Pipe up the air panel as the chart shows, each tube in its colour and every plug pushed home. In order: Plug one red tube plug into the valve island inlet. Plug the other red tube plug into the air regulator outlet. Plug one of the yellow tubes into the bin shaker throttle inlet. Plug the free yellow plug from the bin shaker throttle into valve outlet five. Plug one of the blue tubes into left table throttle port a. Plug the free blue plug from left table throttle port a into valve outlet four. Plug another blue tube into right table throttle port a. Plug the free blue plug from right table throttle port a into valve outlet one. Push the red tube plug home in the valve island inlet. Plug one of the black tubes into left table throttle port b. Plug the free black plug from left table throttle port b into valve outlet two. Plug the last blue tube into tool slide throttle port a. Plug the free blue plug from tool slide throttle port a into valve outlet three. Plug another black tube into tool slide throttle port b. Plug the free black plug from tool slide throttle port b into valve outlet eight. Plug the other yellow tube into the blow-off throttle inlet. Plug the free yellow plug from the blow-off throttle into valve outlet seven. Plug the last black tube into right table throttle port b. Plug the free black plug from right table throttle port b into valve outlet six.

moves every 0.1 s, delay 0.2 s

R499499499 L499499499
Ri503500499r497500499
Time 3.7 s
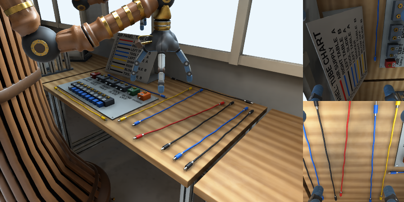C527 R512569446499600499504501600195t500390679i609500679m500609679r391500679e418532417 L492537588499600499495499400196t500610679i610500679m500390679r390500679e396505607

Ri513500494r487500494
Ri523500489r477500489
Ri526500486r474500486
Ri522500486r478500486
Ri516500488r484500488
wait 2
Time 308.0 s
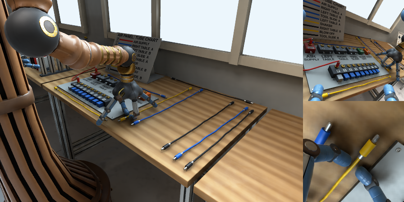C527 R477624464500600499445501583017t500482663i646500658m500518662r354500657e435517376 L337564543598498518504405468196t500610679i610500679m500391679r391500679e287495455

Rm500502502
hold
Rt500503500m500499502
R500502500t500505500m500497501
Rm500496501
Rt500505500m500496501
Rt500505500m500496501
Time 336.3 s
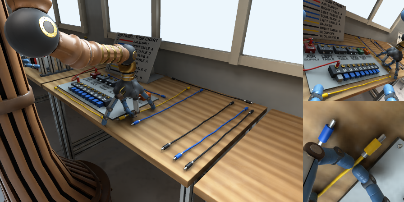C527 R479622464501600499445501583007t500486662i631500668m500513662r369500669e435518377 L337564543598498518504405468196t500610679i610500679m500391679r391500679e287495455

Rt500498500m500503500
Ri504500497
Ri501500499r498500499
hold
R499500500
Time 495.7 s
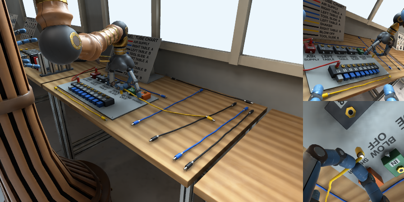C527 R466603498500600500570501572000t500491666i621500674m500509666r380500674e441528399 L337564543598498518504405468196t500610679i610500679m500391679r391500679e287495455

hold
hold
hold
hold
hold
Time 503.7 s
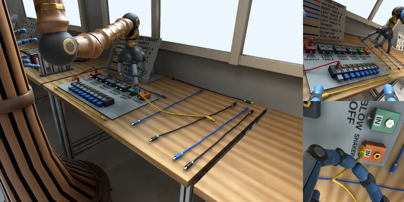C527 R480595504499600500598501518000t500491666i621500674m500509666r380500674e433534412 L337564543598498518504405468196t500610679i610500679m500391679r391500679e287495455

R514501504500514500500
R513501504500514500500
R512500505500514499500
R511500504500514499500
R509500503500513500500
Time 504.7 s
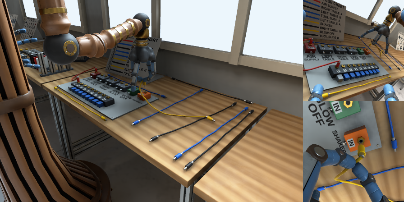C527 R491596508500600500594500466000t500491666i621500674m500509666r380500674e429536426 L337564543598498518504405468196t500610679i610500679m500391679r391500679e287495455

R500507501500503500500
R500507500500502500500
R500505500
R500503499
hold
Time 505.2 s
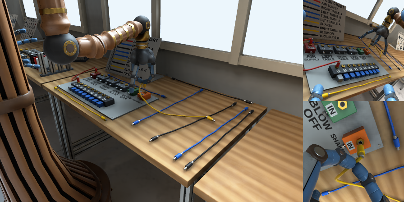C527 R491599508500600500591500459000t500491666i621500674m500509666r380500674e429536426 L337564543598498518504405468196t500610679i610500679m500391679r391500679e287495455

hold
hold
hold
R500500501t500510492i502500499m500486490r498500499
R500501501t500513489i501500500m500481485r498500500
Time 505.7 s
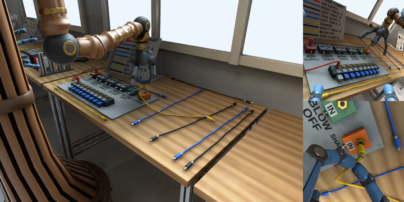C527 R491599508500600500591500459000t500491666i621500674m500509666r380500674e429536426 L337564543598498518504405468196t500610679i610500679m500391679r391500679e287495455

R500502500t500514488i498500501m500479483r501500501
R501502500i496500502r504500502
R501502500i495500502r505500503
R501503500i496500502r504500502
hold
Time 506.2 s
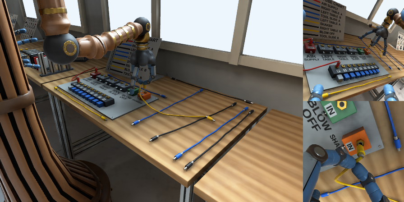C527 R491600509500600500591500459000t500491666i619500675m500509666r380500675e429536426 L337564543598498518504405468196t500610679i610500679m500391679r391500679e287495455

R501501500r502500501
hold
Rr501500500
Ri499500500
hold
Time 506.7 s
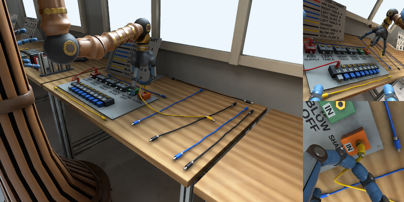C527 R492601509500600500591500459000t500491666i616500677m500509666r384500677e429537427 L337564543598498518504405468196t500610679i610500679m500391679r391500679e287495455

hold
hold
hold
hold
hold
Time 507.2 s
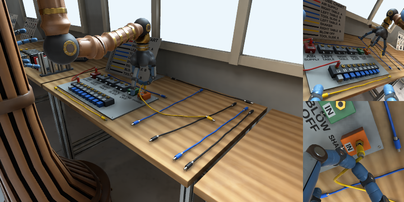C527 R492601509500600500591500459000t500491666i615500677m500509666r384500677e429537427 L337564543598498518504405468196t500610679i610500679m500391679r391500679e287495455

hold
hold
hold
hold
hold
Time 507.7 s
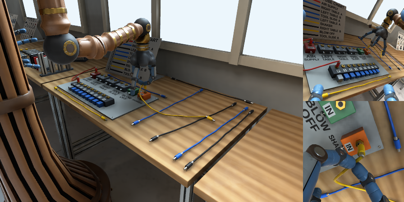C527 R492601509500600500591500459000t500491666i615500677m500509666r384500677e429537426 L337564543598498518504405468196t500610679i610500679m500391679r391500679e287495455

hold
hold
hold
hold
hold
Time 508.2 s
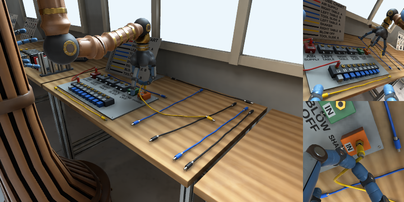C527 R492601509500600500591500459000t500491666i615500677m500509666r384500677e429537426 L337564543598498518504405468196t500610679i610500679m500391679r391500679e287495455

hold
hold
hold
hold
hold
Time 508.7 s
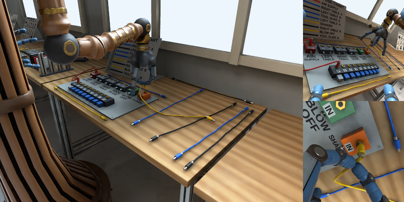C527 R492601509500600500591500459000t500491666i615500677m500509666r384500677e429537426 L337564543598498518504405468196t500610679i610500679m500391679r391500679e287495455

hold
hold
hold
hold
hold
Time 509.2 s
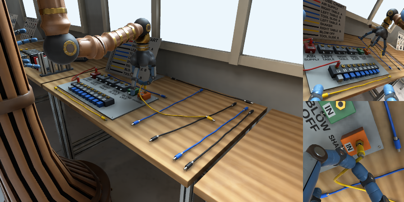C527 R492601509500600500591500459000t500491666i615500677m500509666r384500677e429537426 L337564543598498518504405468196t500610679i610500679m500391679r391500679e287495455

hold
hold
hold
hold
hold
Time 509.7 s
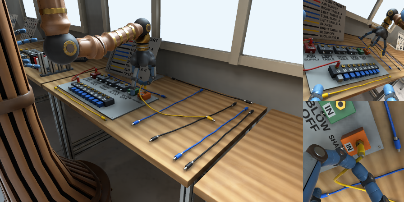C527 R492601509500600500591500459000t500491666i615500677m500509666r384500677e429537426 L337564543598498518504405468196t500610679i610500679m500391679r391500679e287495455

hold
hold
hold
hold
hold
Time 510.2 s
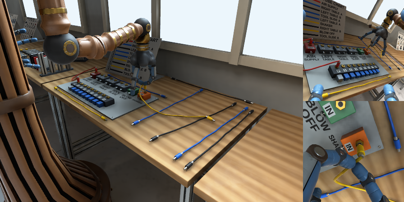C527 R492601509500600500591500459000t500491666i615500677m500509666r384500677e429537426 L337564543598498518504405468196t500610679i610500679m500391679r391500679e287495455

hold
hold
hold
hold
hold
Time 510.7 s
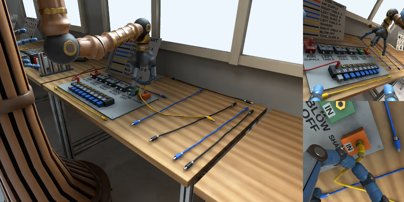C527 R492601509500600500591500459000t500491666i615500677m500509666r384500677e429537426 L337564543598498518504405468196t500610679i610500679m500391679r391500679e287495455

hold
hold
R500501499
hold
hold
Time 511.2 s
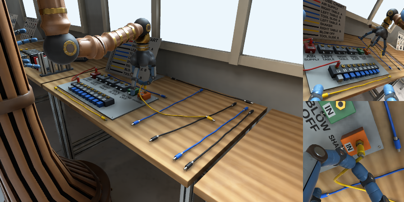C527 R492601509500600500591500459000t500491666i615500677m500509666r384500677e429537426 L337564543598498518504405468196t500610679i610500679m500391679r391500679e287495455

hold
R500501500
hold
R500501500e503500497
R500501499
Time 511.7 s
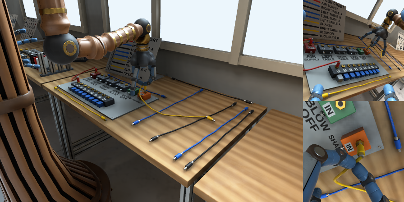C527 R492602508500600500591500459000t500491666i615500677m500509666r384500677e429536426 L337564543598498518504405468196t500610679i610500679m500391679r391500679e287495455

R499502500
R500502500
hold
R500501500
R500502500
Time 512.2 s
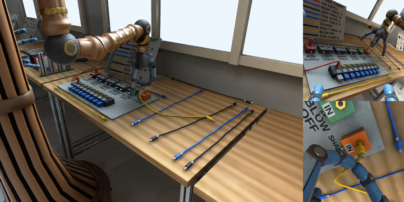C527 R492602508500600500591500459000t500491666i615500677m500509666r384500677e430536426 L337564543598498518504405468196t500610679i610500679m500391679r391500679e287495455

hold
R500501500
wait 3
R500501500
R501502499
R501503499
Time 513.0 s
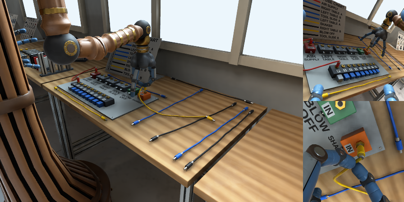C527 R492603508500600500591500459000t500491666i615500677m500509666r384500677e430536425 L337564543598498518504405468196t500610679i610500679m500391679r391500679e287495455

R500503500
R500503501
R500504501
R500504500
R500504500
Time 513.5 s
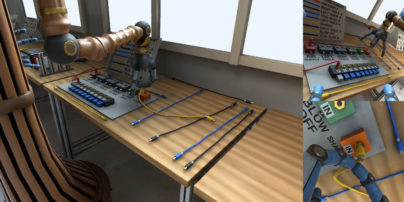C527 R492604508500600501591500459000t500491666i615500677m500509666r384500677e430536426 L337564543598498518504405468196t500610679i610500679m500391679r391500679e287495455

R500504500
R501504501
R501504501
R500504501
R500504501
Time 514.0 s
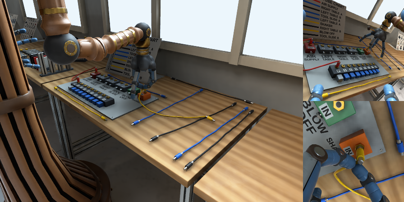C527 R492606509500600501591500459000t500491666i615500677m500509666r384500677e430537426 L337564543598498518504405468196t500610679i610500679m500391679r391500679e287495455

R501504501
R501504501
R501503501
hold
hold
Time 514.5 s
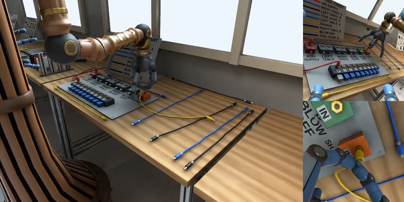C527 R492607509500600501591500459000t500491666i615500677m500509666r384500677e430537427 L337564543598498518504405468196t500610679i610500679m500391679r391500679e287495455

hold
R500503499
hold
R500504500
R500504500
R501504499
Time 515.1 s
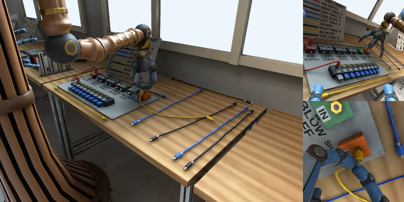C527 R492608510500600501591500459000t500491665i615500677m500509666r384500677e430537427 L337564543598498518504405468196t500610679i610500679m500391679r391500679e287495455

R501505499
hold
R500505500
hold
hold
